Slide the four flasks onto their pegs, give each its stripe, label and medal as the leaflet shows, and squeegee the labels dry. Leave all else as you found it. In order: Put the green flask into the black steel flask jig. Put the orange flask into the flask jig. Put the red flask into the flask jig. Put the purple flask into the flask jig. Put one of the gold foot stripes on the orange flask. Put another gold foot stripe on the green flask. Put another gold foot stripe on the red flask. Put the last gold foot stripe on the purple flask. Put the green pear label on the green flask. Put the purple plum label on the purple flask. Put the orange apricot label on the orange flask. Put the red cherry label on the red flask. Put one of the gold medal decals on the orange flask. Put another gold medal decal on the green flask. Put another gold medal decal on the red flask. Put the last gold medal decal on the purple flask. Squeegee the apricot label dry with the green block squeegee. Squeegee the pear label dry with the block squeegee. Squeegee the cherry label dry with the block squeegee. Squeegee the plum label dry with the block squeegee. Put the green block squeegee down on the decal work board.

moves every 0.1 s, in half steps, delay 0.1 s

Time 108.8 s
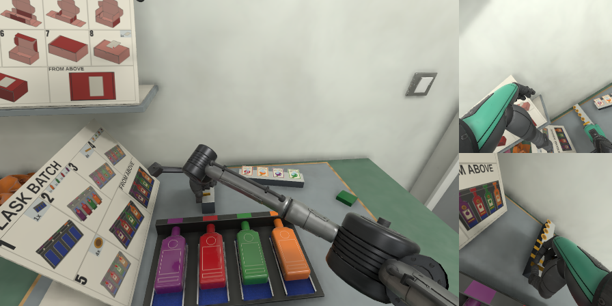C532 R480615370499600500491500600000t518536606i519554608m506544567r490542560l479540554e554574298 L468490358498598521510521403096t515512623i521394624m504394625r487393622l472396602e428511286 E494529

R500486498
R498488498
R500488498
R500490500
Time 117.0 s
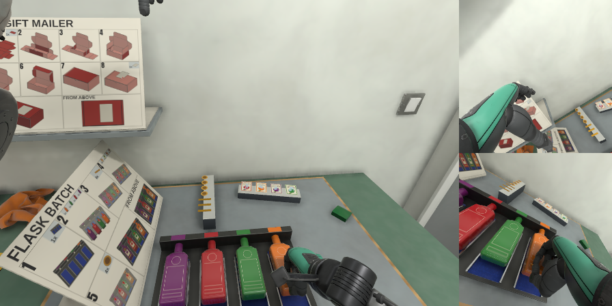C530 R537633324484599503501497600000t517539606i519551607m506544568r490541560l479540555e609593241 L468491362498598521510521403096t515512623i521394624m504394625r487393622l472396602e438518292 E494529

R500500502
hold
R500502502
hold
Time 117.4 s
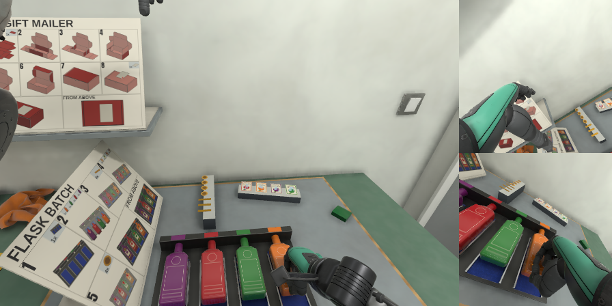C530 R537633324484599503501497600000t517539606i519551607m506544568r490541560l479540555e609593241 L468491362498598521510521403096t515512623i521394624m504394625r487393622l472396602e438518292 E494529

hold
hold
hold
R500502498t501503499m500500499r500500499
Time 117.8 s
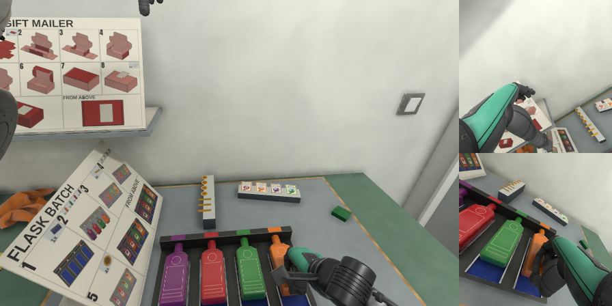C530 R537633324484599503501497600000t517539606i519551607m506544568r490541560l479540555e609593241 L468491362498598521510521403096t515512623i521394624m504394625r487393622l472396602e438518292 E494529

Ri501497499m500500498l500500499
R500502498r500501498l500501498
R500502498m500501498
R500502498i500497498r500501498
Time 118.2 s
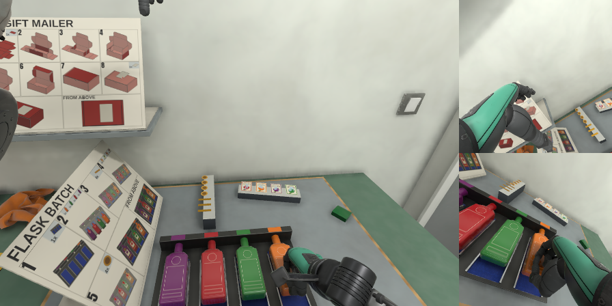C530 R537633324484599503501497600000t518539606i520551608m506544566r490542559l479540554e609593241 L468491362498598521510521403096t515512623i521394624m504394625r487393622l472396602e438518292 E494529

Rt500504498
R500500498t500503499
Rt500502499i500498499m500499501r500499501
R500502498m500499502l500499501
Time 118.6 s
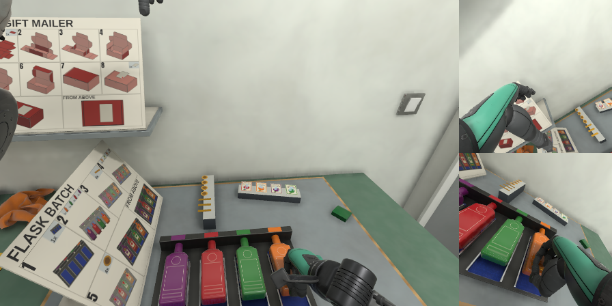C530 R537634323484599503501497600000t518539606i520550607m506545565r490543558l479541552e609593240 L468491362498598521510521403096t515512623i521394624m504394625r487393622l472396602e438518292 E494529

R500502498r500499502l500499502
R500502498m500500502
R500502498
hold
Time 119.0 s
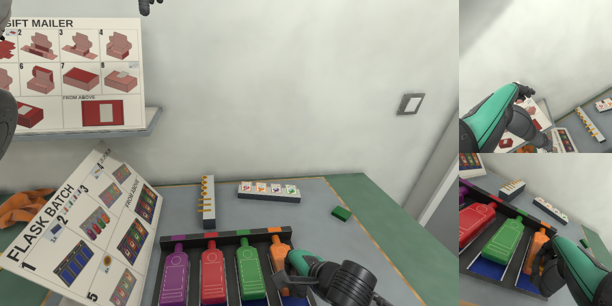C530 R537634323484599503501497600000t517539606i519550607m507544567r490541560l478540554e609593240 L468491362498598521510521403096t515512623i521394624m504394625r487393622l472396602e438518292 E494529

hold
R500502498500496500500r500500501
R500502498500492500500
R500502500500492500500
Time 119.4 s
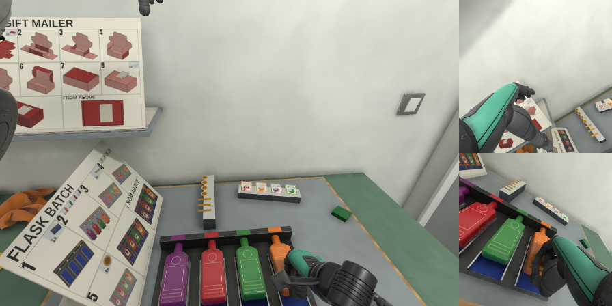C530 R537634323484599503500497600000t517539606i519550607m507544568r490541560l478540554e609592240 L468491362498598521510521403096t515512623i521394624m504394625r487393622l472396602e438518292 E494529

R500500500500492500500
R498500500500492500500t500503499
R498500502500492500500r500500499
R498500502500492502500m500500499
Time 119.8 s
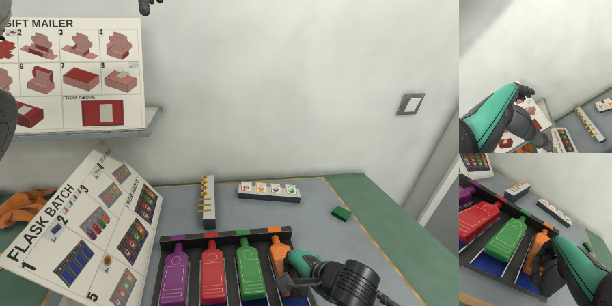C530 R537634323484599502494497600000t517539606i519550607m507544568r490541561l478540554e611591241 L468491362498598521510521403096t515512623i521394624m504394625r487393622l472396602e438518292 E494529

R500500500500492502500t501504499i501497499r500500498l500500499
R500500500500492500500t501504498m500500498r499501498l500501499
R500500500500492500500l500501498
R498502500500494500500m500501498
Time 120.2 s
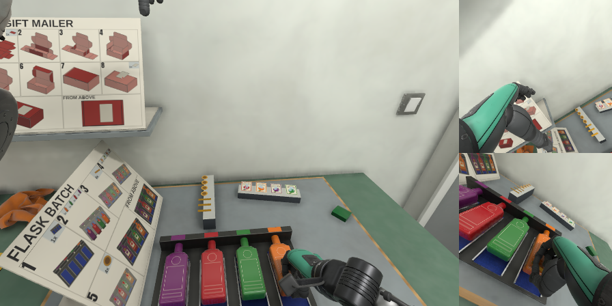C530 R537634323484599501488497599000t518539606i520550607m507544567r490542559l478540554e612589241 L468491362498598521510521403096t515512623i521394624m504394625r487393622l472396602e438518292 E494529

R498502500500494500500r500500499
hold
hold
R500500500
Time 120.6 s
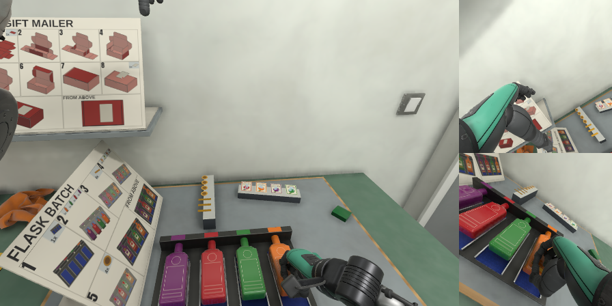C530 R537634323484599500483497599000t518539606i520550607m507545565r490542558l478541552e613588242 L468491362498598521510521403096t515512623i521394624m504394625r487393622l472396602e438518292 E494529

hold
R498498500
hold
R500498500
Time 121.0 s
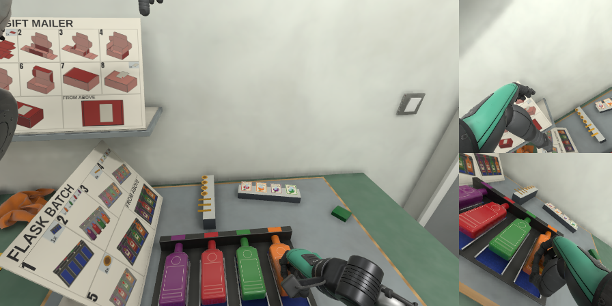C530 R537634323484599500484498599000t518539606i520550607m507545565r490542558l478541552e613588242 L468491362498598521510521403096t515512623i521394624m504394625r487393622l472396602e438518292 E494529

R502496500
Rt500502499i499498499m500499501r500500501l501500501
R500496500m500499502
Rr500500502l501499502
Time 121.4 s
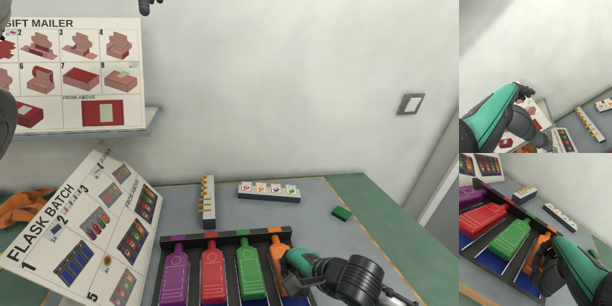C530 R537634323484599500484498599000t518539606i520550607m507545565r490542558l478541552e613588242 L468491362498598521510521403096t515512623i521394624m504394625r487393622l472396602e438518292 E494529

Rm500500502
R500496500r500499501
hold
hold
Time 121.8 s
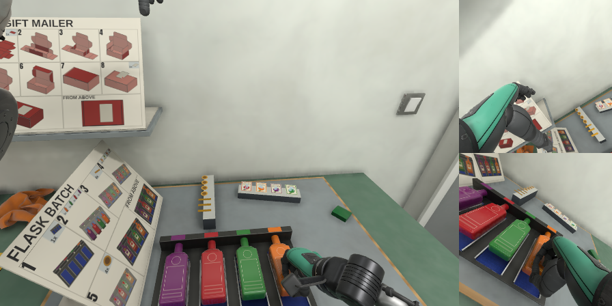C530 R537633323484599500484498599000t517539606i519550607m507544567r490542560l479540554e613587242 L468491362498598521510521403096t515512623i521394624m504394625r487393622l472396602e438518292 E494529

hold
R500500500500496500500m500500501
R500500500500494502500
R498500500500492502500
R498500500500492502500
